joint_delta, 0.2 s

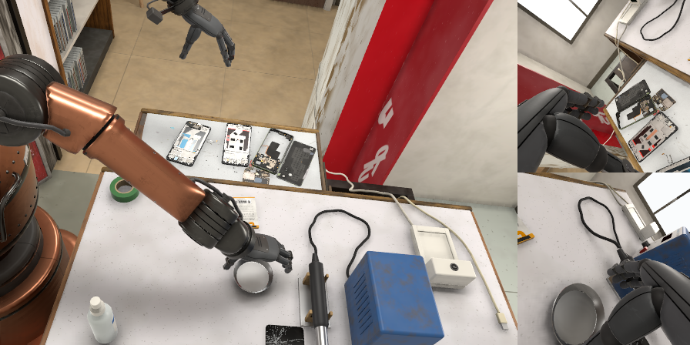R joints -9 79 -39 53 -118 -24 122, 706 -172 121, 0 0 -100, 98 21 0, 81, tips 13 -18 100, 18 96 100, 3 96 102, -10 97 98. L joints -11 30 -19 105 -34 10 23, 561 216 304, 0 0 -100, -100 0 0, 81, tips 13 10 103, 18 -89 104, 3 -89 105, -11 -90 102. Torso joints 190. Camera 607 -564 836, 11 66 -75, 99 1 15

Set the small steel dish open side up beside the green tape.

R503506501494501501500500t500500500i500500500m500500499r500500500
